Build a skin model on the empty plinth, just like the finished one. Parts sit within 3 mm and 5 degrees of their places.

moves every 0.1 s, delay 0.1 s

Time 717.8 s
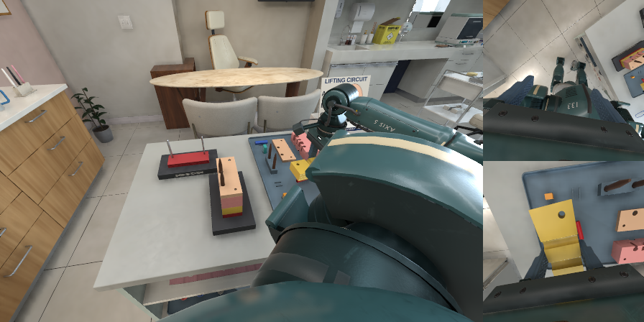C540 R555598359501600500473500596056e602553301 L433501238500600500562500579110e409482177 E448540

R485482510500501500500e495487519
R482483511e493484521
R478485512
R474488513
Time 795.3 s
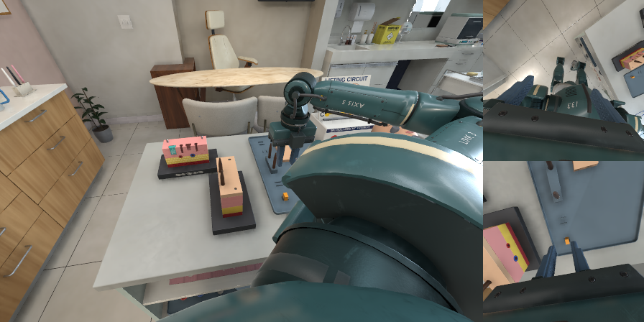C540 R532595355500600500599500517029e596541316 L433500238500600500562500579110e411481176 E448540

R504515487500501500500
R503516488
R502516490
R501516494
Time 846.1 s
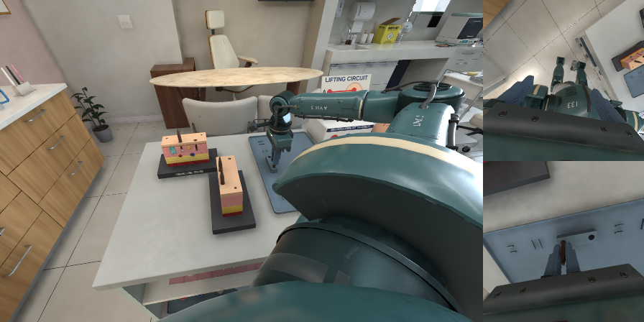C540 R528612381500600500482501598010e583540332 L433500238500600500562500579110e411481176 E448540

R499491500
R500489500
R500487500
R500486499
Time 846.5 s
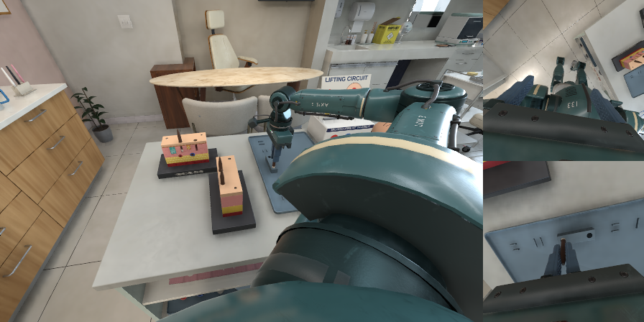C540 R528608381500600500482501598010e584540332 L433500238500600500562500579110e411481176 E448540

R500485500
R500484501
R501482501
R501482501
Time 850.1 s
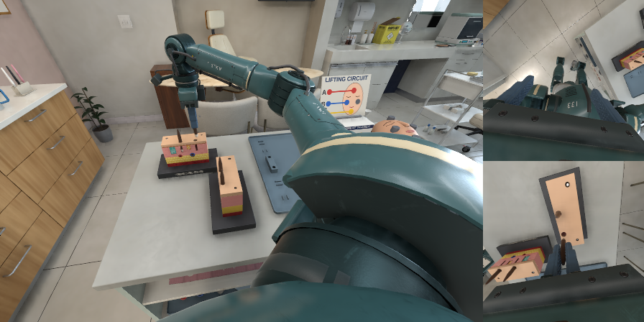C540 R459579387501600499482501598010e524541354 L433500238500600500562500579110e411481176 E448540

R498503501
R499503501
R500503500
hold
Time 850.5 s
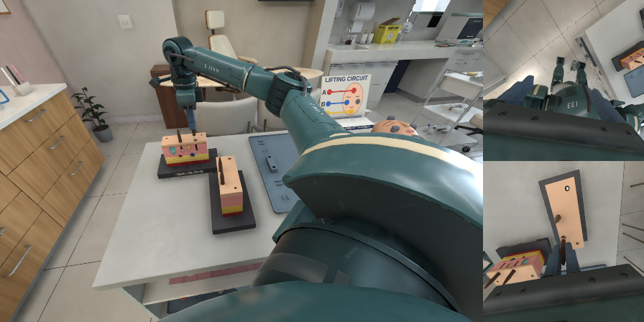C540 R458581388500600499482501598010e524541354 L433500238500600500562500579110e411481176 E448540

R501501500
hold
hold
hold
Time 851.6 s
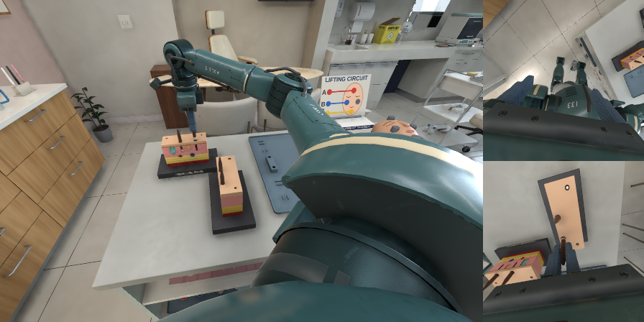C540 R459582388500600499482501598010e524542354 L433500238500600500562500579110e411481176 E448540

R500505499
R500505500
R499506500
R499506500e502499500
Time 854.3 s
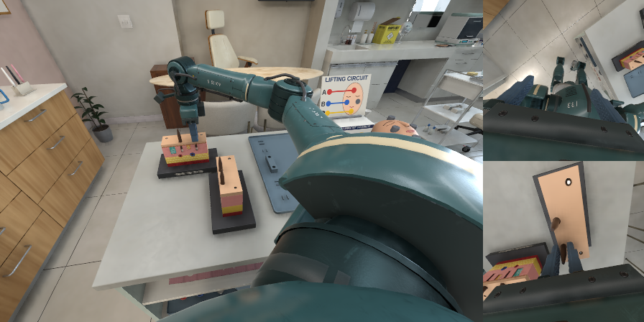C540 R459592388500600500481501598025e525545354 L433500238500600500562500579110e411481176 E448540

hold
hold
hold
hold
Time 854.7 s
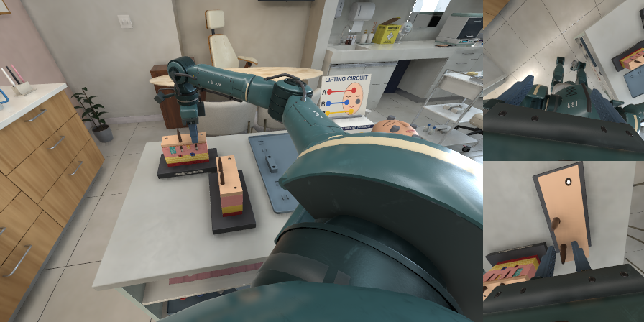C540 R459592388500600500482501598032e525545354 L433500238500600500562500579110e411481176 E448540

hold
R500499500
R500497500
R499494500
R499491500500500500510
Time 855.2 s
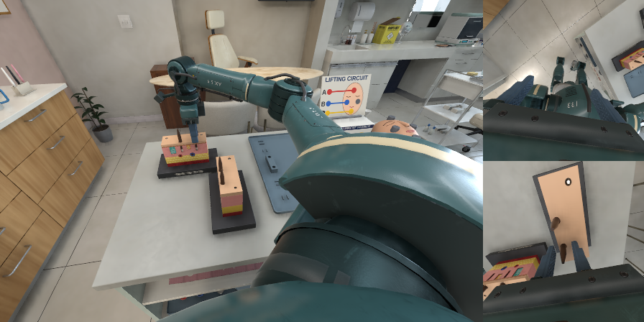C540 R459591388500600500482501598032e525544354 L433500238500600500562500579110e411481176 E448540

R499488500
R500486500500500500515
R500484500
R500481500500500500511
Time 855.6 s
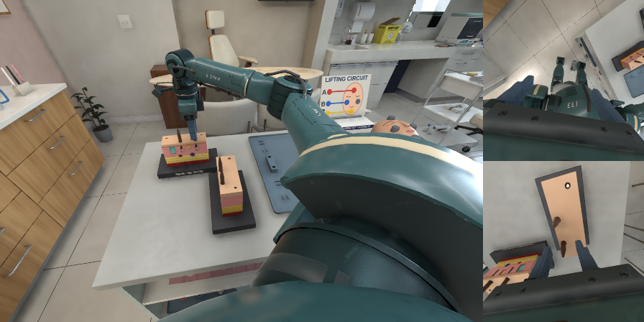C540 R459586388500600499482501598052e524542354 L433500238500600500562500579110e411481176 E448540

R500480500
R501480500500500500511
R501480499
R503480497500500500511
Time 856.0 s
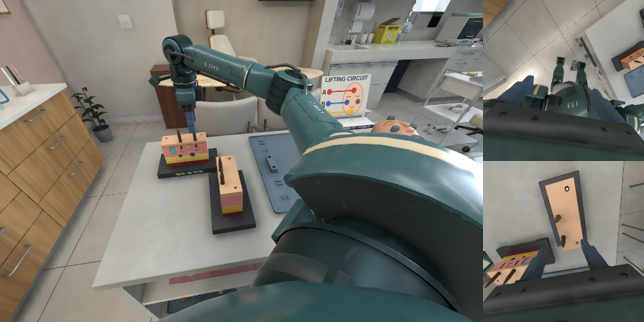C540 R459577388500600499482501598071e524539354 L433500238500600500562500579110e411481176 E448540

R505481495
R508482494500500500511
R511483492
R512485491500500500511
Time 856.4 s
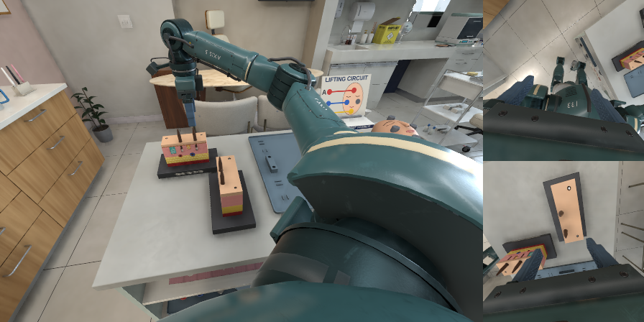C540 R461569386500600500482500598091e527536354 L433500238500600500562500579110e411481176 E448540

R513487490e515492500
R513489489500500500510
R514493488
R514496488
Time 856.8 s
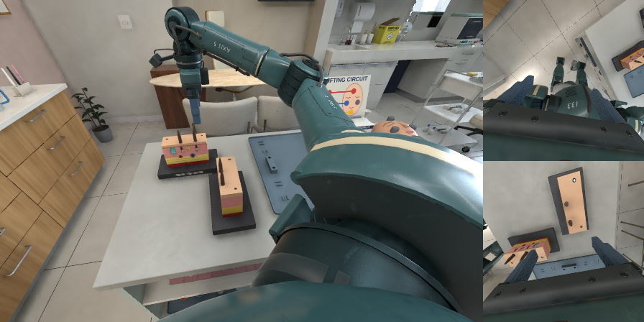C540 R467565381500600500481500598110e533536354 L433501238500600500562500579110e411481176 E448540

R513498489e515498498
R512499490 Le501502501
R511499492
R509499493
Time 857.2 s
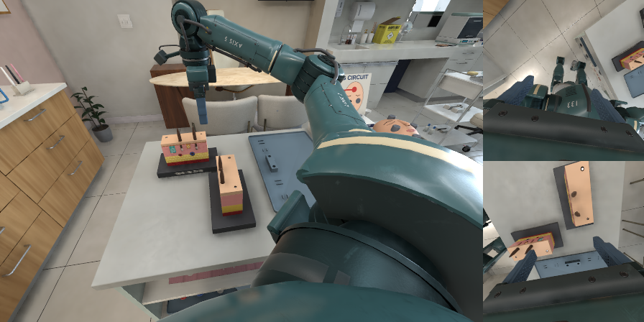C540 R472563376500600500481500598110e540533353 L433499238500600500562500579110e411480176 E448540

R507501495
R504500497
hold
R501500499
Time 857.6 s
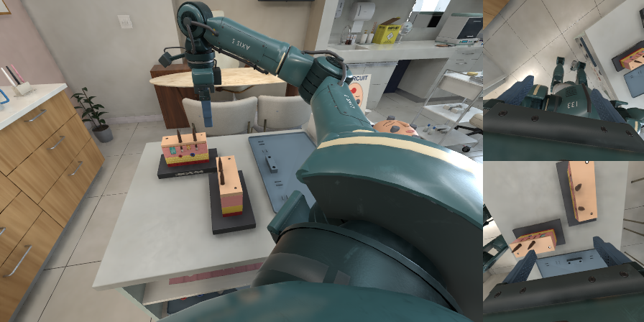C540 R474564375500600500481500598110e542534353 L433500238500600500562500579110e411481176 E448540

hold
hold
hold
hold
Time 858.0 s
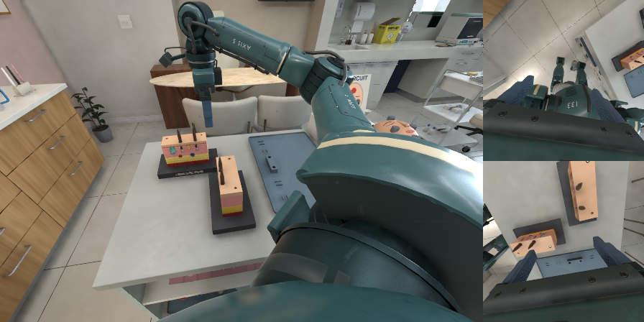C540 R475564374500600500481500598110e542534353 L433500238500600500562500579110e411481176 E448540

hold
hold
hold
hold
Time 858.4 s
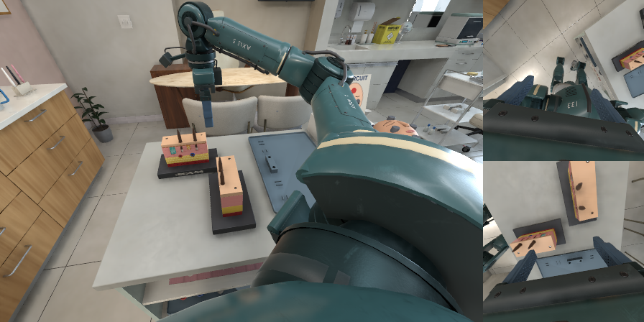C540 R475564375500600500481500598110e542534353 L433500238500600500562500579110e411481176 E448540

done
